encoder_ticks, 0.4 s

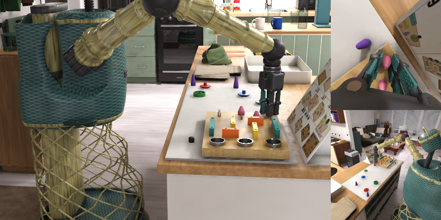R joints 128 37 35 92 -58 -64 -2, 810 -309 64, 0 0 -100, 57 -82 0, 24. Torso joints 504. Base. Camera 577 -1916 562, -10 95 -30, 100 10 -2
3506,2469,2448,3097,1389,1324,2022,24,504,0,0,2048

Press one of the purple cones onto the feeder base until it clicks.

3506,2468,2448,3096,1390,1324,2022,36,504,0,0,2048
